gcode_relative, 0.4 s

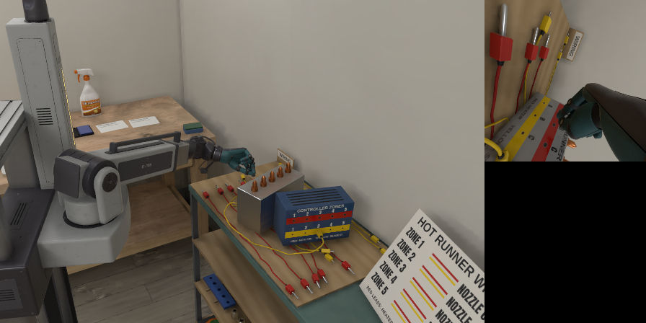R 578 334 976, 59 -73 -34, 78 62 0, 0, tips 16 48 120, 24 53 121, 5 48 121, -8 30 72, -17 31 64. Base. Camera 309 -1205 1884, 13 87 -48, 99 -14 1

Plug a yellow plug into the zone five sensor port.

G91 G1 X0.6 Y-0.6 Z-0.2
M100 (thumb) 0.0 -1.0 2.0
M100 (index) 0.6 0.6 0.5
M100 (middle) 0.8 0.5 1.5
M100 (ring) 0.1 -1.2 -3.6
M100 (little) 0.3 -0.3 -3.0
M100 (base) 56.0 47.5 0.0
